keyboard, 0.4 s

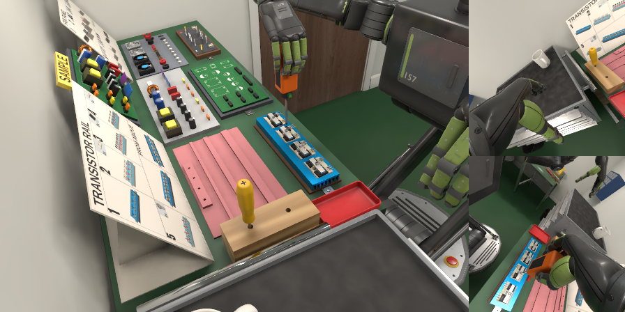R 87 392 722, -3 100 1, 41 2 -91, 35, tips 18 20 125, 22 70 125, 3 70 126, -13 70 122, -27 65 109. L 244 307 293, 0 100 0, 87 0 49, 96, tips 15 12 123, 21 -106 124, 4 -106 125, -13 -107 122, -28 -104 102. Base. Camera 1431, -7 68 73, 100 10 0

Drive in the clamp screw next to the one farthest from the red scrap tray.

R> f1 s2 x14 thumb -1 1 0
